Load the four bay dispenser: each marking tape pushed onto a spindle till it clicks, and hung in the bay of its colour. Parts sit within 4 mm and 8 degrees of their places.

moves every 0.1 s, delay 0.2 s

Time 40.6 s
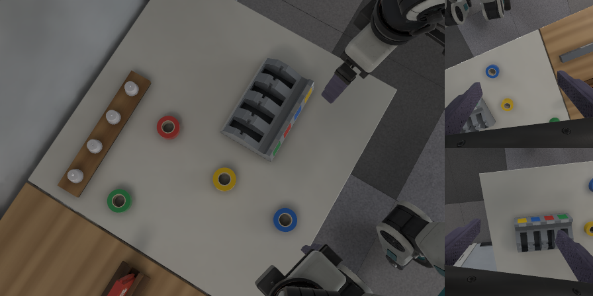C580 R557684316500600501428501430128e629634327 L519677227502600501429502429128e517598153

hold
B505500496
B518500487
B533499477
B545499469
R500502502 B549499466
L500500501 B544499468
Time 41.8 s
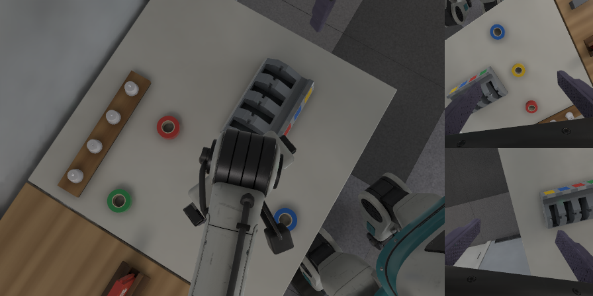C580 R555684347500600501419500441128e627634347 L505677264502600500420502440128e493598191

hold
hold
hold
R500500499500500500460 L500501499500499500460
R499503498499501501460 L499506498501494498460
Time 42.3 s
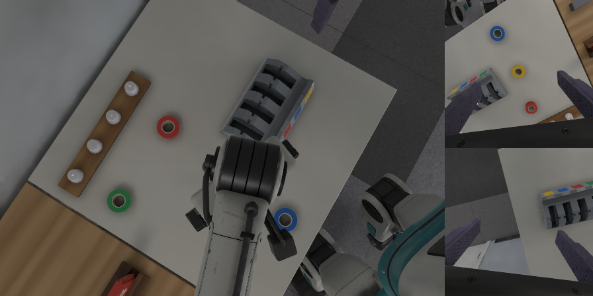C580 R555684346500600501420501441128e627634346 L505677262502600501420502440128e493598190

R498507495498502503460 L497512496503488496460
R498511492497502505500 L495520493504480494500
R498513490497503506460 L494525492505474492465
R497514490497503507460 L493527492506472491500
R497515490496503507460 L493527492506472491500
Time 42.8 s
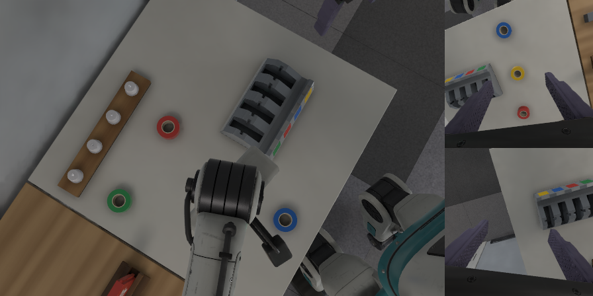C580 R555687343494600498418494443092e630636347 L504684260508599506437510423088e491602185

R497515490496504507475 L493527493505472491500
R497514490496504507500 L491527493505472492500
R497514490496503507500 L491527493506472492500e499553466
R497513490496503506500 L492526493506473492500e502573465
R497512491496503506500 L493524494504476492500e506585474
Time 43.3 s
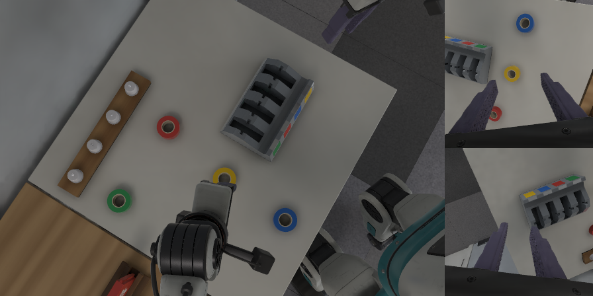C580 R553696337479597492416478450038e639645350 L499700256517595527495529404074e488627164

R497511492497502506500 L493521495504478493500e515584482
R498510494497502505500 L492521494504478494500e524573485
R499508494498502504500 L491524491504475493500e533565487
R499506495498502503500 L490527491504473492500e539556486
R499503498 L489528490505472492500
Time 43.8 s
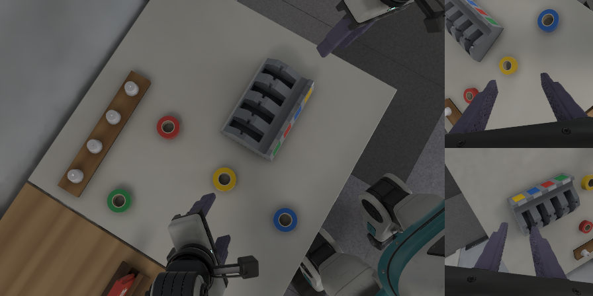C580 R551702333469594488417467456038e645651350 L496713252515589544543534416074e499672153

L491526493503473492500
L495521502500477493500
L500515512497484494500
L505509519493492495500
L508505522491498497500
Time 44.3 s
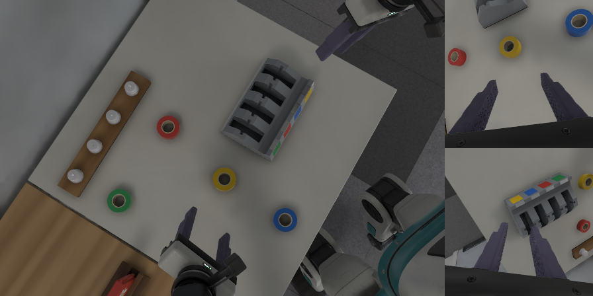C580 R551703332468594487417465457038e646652350 L493725251506585552578529444074e513686149

L508504523491499497500
L508504523491499497500e470495537
L508505523491500497500e479508541
L508507524492500497500e488518545
L508507524492500497500
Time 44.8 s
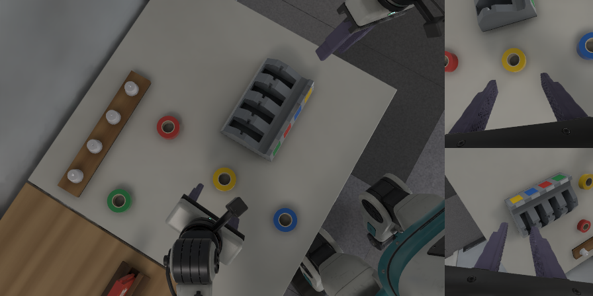C580 R551703332468594487417465457038e646652350 L497728264509592537582514445074e496681164

L508507521492500497500
L507507517493500498500
L504504510
hold
hold
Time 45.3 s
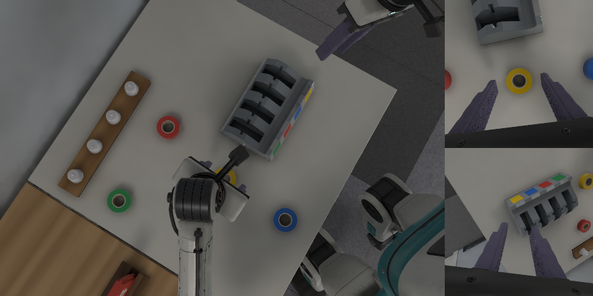C580 R551703332468594487417465457038e646652350 L501732275514596523583501444074e492690189

hold
L501506500
L501512500
L501517500
L500519501
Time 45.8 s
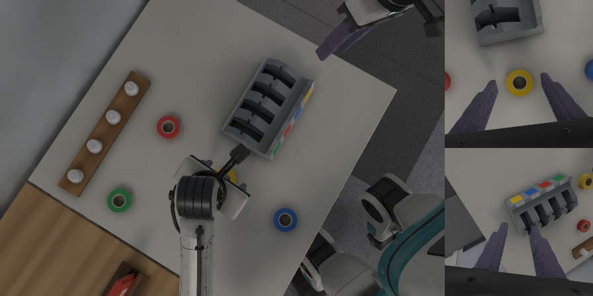C580 R551703332468594487417465457038e646652350 L501734275514596524583502444074e492690189

L500516500
L500511500
hold
L500501500
hold
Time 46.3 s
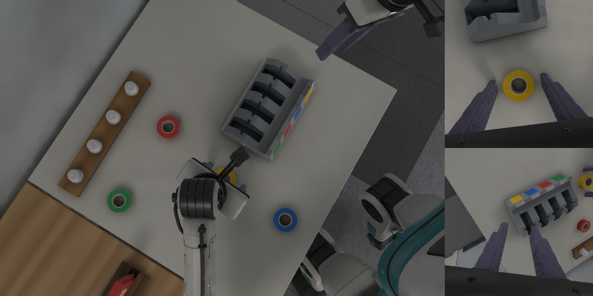C580 R551703332468594487417465457038e646652350 L501742275514596524583502444074e494693187

L500500500500500500460
L500500500500500500460
L500500501500500500460
hold
L500500500500500500460
L500500500500500500490
L500500500500500500490
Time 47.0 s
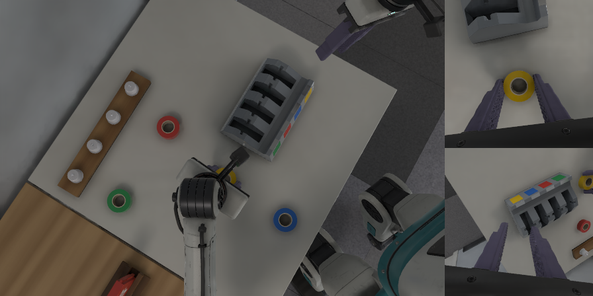C580 R551703332468594487417465457038e646652350 L501742275514596524583502444049e494693188

L500500500500500500490
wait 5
R499500499 L498493501500499500500
R497500499499501502500 L495487503500498500500
R495500499498502503500 L483483509500494500500
R495500498498502504500 L471481515500489500500
R493499498498502504500 L463483520500486500500
R493499498498502504500 L459486523500485500500
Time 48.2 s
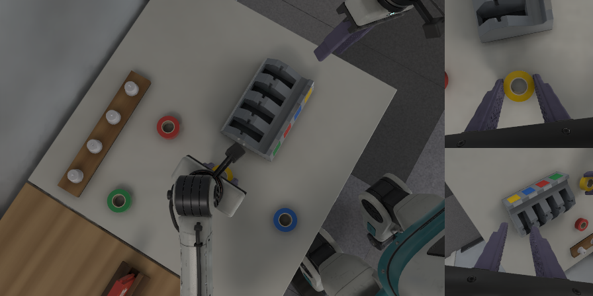C580 R550703332466593486417463459038e646653350 L498737277513596524585502448049e493692190

R493500498498502504500 L457488525500484500500
R494500499498502504500 L457489525500483501500
R494499498498502504500 L457490524500484502500
R494499498498502504500 L456492523501484501500
R494499499498501503500 L456495524501483501500
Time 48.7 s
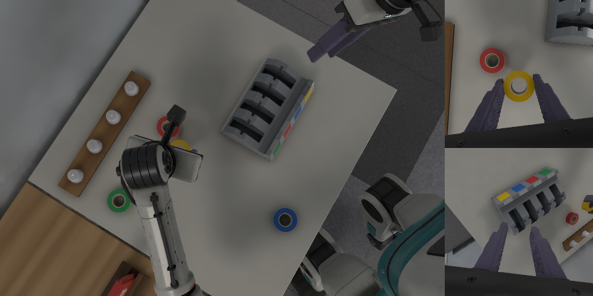C580 R546703330458589484419455463038e648655350 L475730290507596526597500475049e490688205

R496500499498501502500 L456497524500483502500
L456499524500483502500
L456500524501484501500
L464502520501487501500
L474502514500490502500
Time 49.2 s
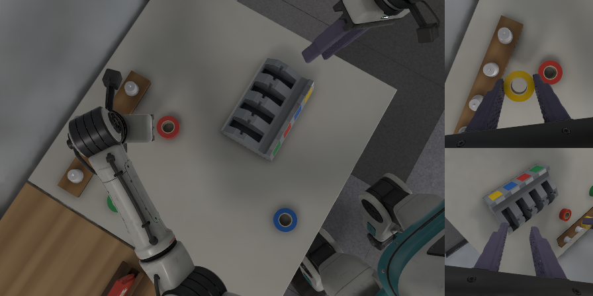C580 R544703330453587482420450467038e648656350 L449727305497596527600500509049e489677228

L485501507
hold
hold
hold
hold
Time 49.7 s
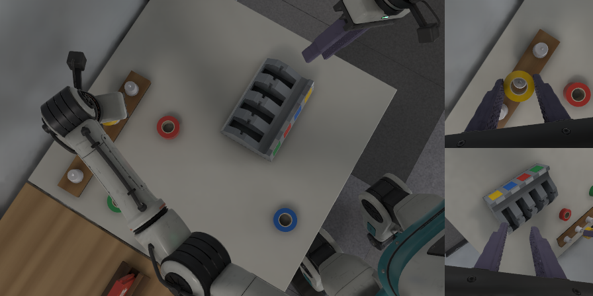C580 R544703330453587482420450467038e648656350 L439727310493596526598501520049e489672235

L500504502
L501509503
L501512503
L500515501
L500515500
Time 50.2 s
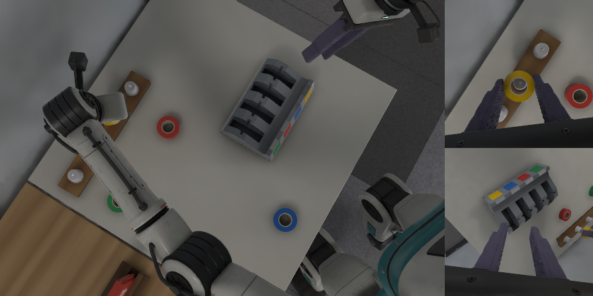C580 R544703330453587482420450467038e648656350 L439729310493596527598501520049e490672235

L500515499
L500513500
L500511500
L500507500
L500503500
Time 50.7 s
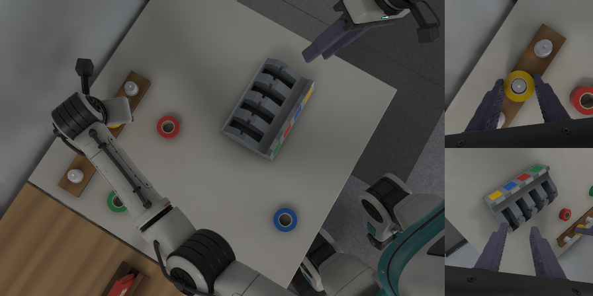C580 R544703330453587482420450467038e648656350 L440737310493596526598501520049e491675236

L500500500
L501495500500500500500e497498496
L506488502502502499500
L515482504505506498500
L531484507508512495500
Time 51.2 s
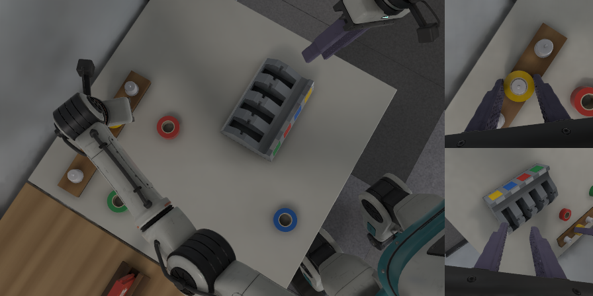C580 R544703330453587482420450467038e648656350 L440737310493596527598502520049e491675235

L545486510512518492500
L553486512515521491500
L555486512515522491500
L557487512515522490500e506516490
L558488512515522490500e507515494
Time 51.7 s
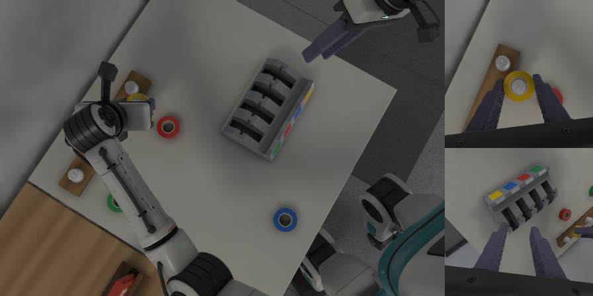C580 R544703330453587482420450467038e648656350 L462728315514588545599490490049e492685224

R499499500500500501500 L557487511516522491500e510515499
R498499499 L557487511516522491500e512513504
R497500499499501501500 L556487510515522490500
R496501499499501502500 L556487509515522490500
R496500500499501503500 L556488508515522491500
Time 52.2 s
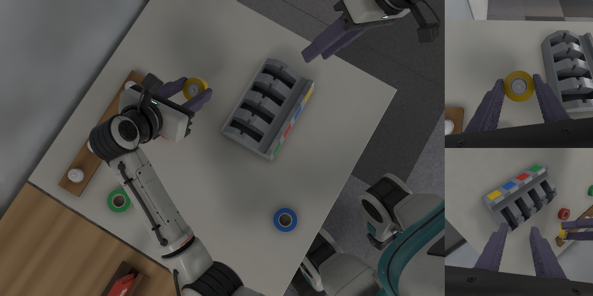C580 R543702329452586482420449467038e648657350 L493721321549568555583484447049e497693224

R497499499499501503500 L556488507515522492500
R497500499499501502500 L555489507515521491500
R497500499499501502500 L552490506515520491500
R497500500499501502500 L543492504512517493500
R498499500499501501500 L531495502508512496500
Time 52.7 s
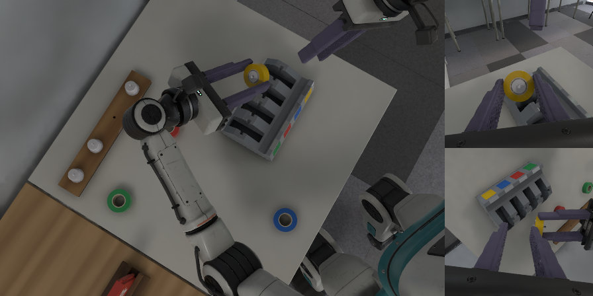C580 R541702329449584481422445470038e649658350 L521715325577544546555491417049e505696232

L516498501504506498500
hold
hold
R497505499 L500500500500500500500
R495510498
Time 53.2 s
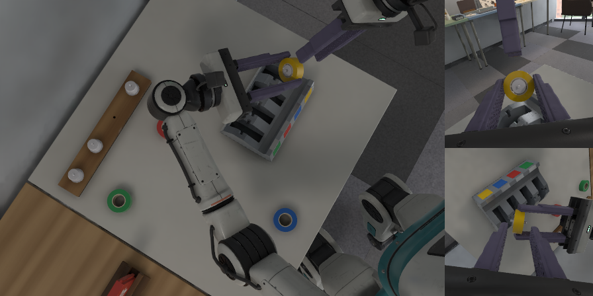C580 R540702329447583481423444471038e649658349 L535712326588532535537500407049e510697238

R493513497
R491514496
R493511497
R496507499
R498503499
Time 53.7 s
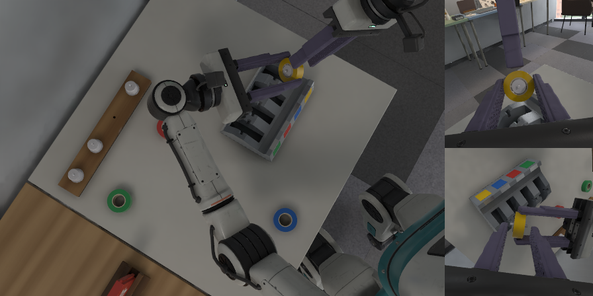C580 R537707328447583481423444471038e647661349 L535712326588532535537500407049e510697238

hold
hold
R500500500500500500462
hold
hold
hold
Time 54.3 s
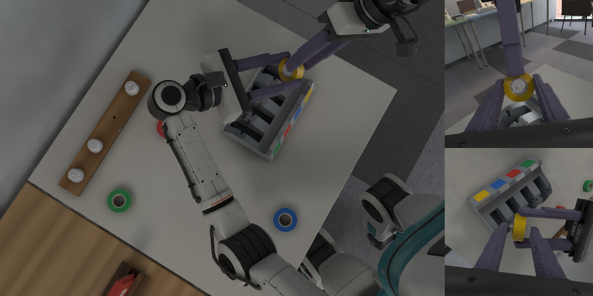C580 R536709327447583481423444471038e646662349 L535712326588532535537500407049e510697238

hold
hold
hold
hold
L500500500500500500526
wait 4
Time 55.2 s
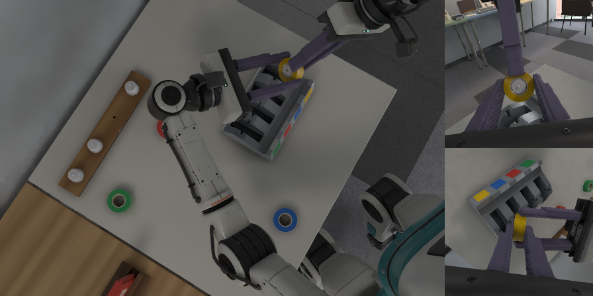C580 R536709327447583481423444471019e646662349 L535712326588532535537500407068e510697238

hold
R501498501 L497499498
R505493502500501500500 L492497496
R506490503499505499500 L490498487499501503500
R503490504497513498500 L492502474498501508500
R500494504494521496500 L495507461496502512500
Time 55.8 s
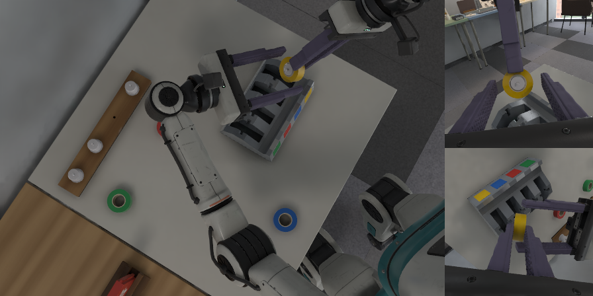C580 R538707328447583481422444473019e647660349 L533712325588533535537500407075e508696236

R497499503492526495500 L500510452495502514500
R495502503492529495500 L503513449495502516500e483505452
R494502502492530495500 L503514448495503516500e481499451
R495503502492530494500 L503514447495504516500
R495504503492530494500 L503515449494503516500
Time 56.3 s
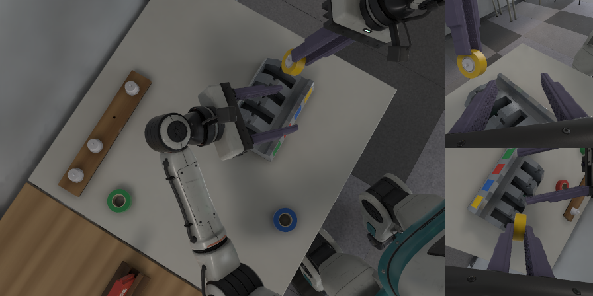C580 R537706329448585493415449512019e645659349 L531716304578555530535502406075e503701218

R496504503492530495500 L502516449494503516500e486486456
R496503502492530495500 L501516447494503515500e485481455
R496504501492530494500 L501516447494503515500
R497505501492530494500 L501517448495503516500
R497505502492530495500 L501516455495503514500
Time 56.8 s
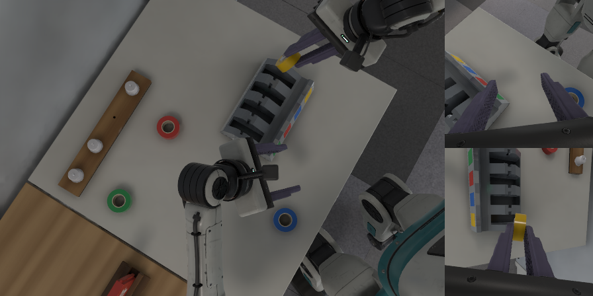C580 R533707330458590507433464564019e634658348 L533724275558579520530503405075e496696193

R497504501492530495500 L501512466496502510500
R496505501492530495500 L500508479497502506500
R496506500492529495500 L500503491
R496506500492529495500
R497505500492530494500
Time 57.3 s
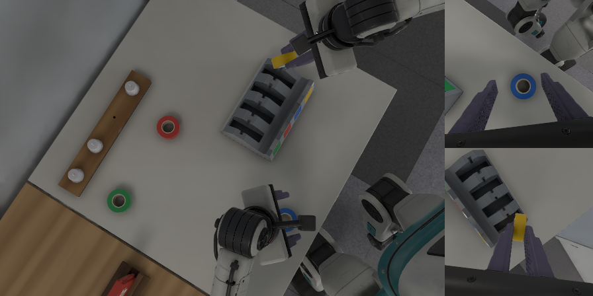C580 R531710331474596512477482596019e621658344 L533732254539591512525502403075e495689176

R497505499492530494500 L500500500500500500500
R496506499492530495500
R497506499493526496500
R497505499495520497500
R498503499497512498500
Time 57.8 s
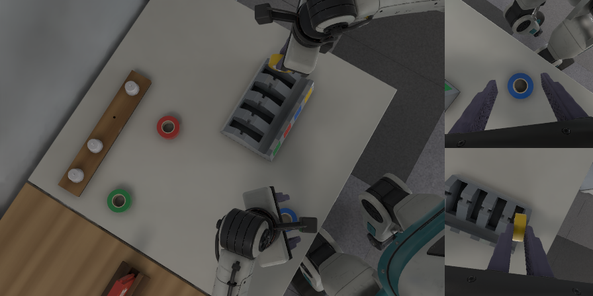C580 R529713331491599506533497594019e610658338 L533732253539592511525502403075e495689176

R499501500499505499500
hold
R500499500
hold
hold
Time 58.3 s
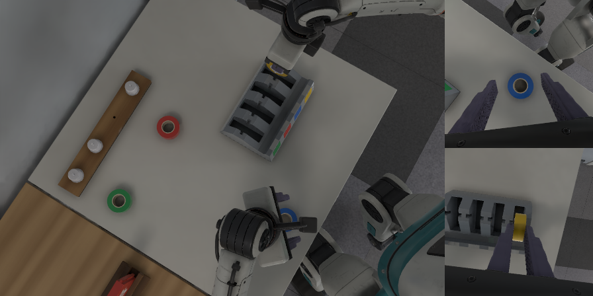C580 R528714331495600503552500586019e606658335 L533732253539592511525501403075e495689176

R501502499 L500506500
R501505498 L499513499
R501506499 L499518499
R500506499 L500519499
R500506500 L500515499
R500507500 L500511500500500500460
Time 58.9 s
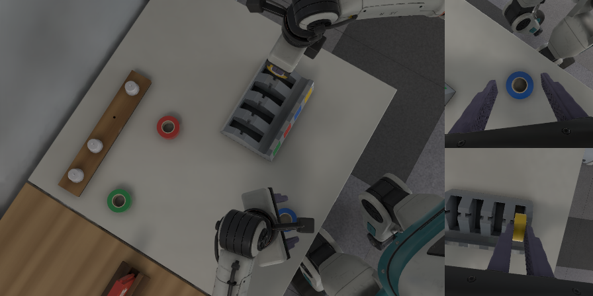C580 R528716331495600503552500586019e607659335 L533737253539592511525501403075e496689174

R501507501 L500506500500500500460
R501508501 L500502500500500501460
R500508501
R500507500 L500500500500499500460
R499507499 L500500500500499499490
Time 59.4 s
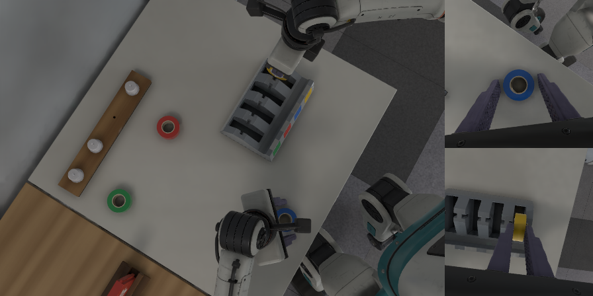C580 R528720331495600502552500586019e607661335 L533742253538592511525501403053e497690173

R499506500 L500500500500500500490
R500504500 L500500500500500500490
hold
hold
hold
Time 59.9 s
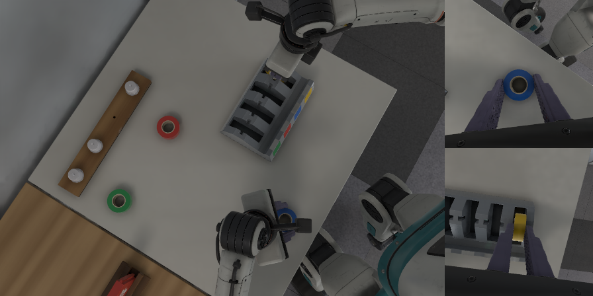C580 R528724331495600503552500586019e607663335 L533742253538592512526501403049e497690173

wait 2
R500505500 L498494501
R500510499 L493487503500498500500
R500511499 L481484508500491500500
R500508500499500500520 L468484514500485500500
R500504500 L459487518500481500500
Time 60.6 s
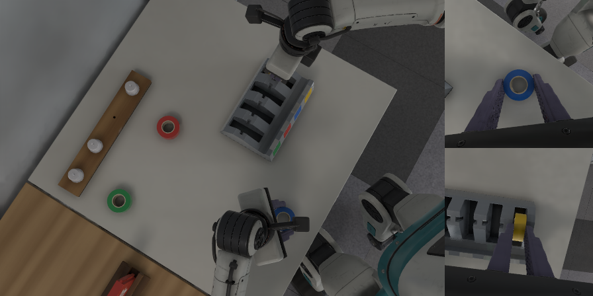C580 R528726331495600503552500586019e607664335 L531738254538592513529501404049e496690174

L454489520500479500500
L452491521500479500500
L451492520500479501500
L451492520500478501500
R500500500 L451492520500478501500
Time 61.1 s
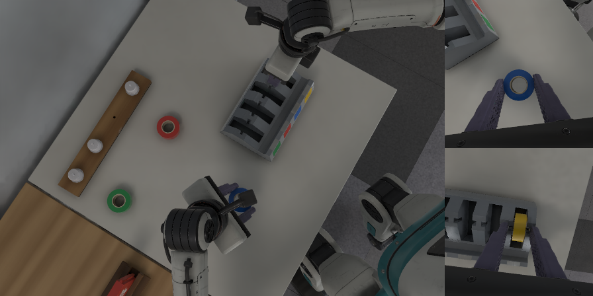C580 R528728331495600502552501586039e607665334 L504731265530592527565501424049e492686176

L451493520500478501500
L450495520501478501500
L450496519501478501500
L450496519500478501500
L450497520500478501500
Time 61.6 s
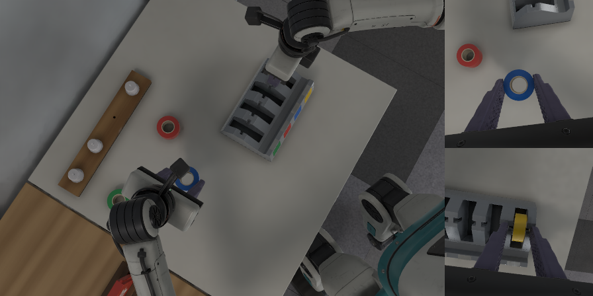C580 R528728331495600502552501586039e607665334 L479728275518591536589501454049e490686183

L450498520500478501500
L450499520500478502500
L450499520500478502500
L450500519500477501500
L451500517500478501500
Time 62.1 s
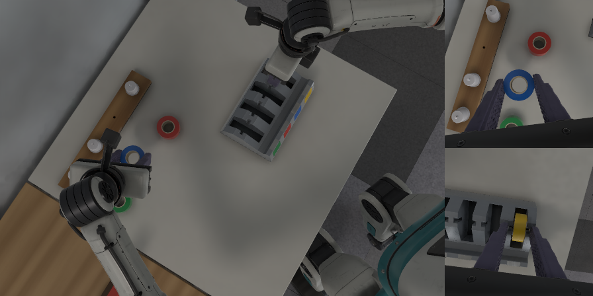C580 R528728331495600502552501586039e607665334 L452727286502592540600500494049e487685197

L460501514500483502500
L471501510500488502500
L485501505500493502500
hold
L499500500
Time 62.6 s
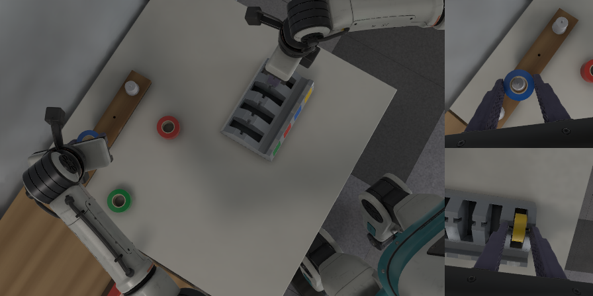C580 R528728331495600502552501586039e607665334 L430727294489592538596501527049e486680214

hold
hold
R500494500 L501504502
R500488500 L502509502
R500483500501497501500 L501514501
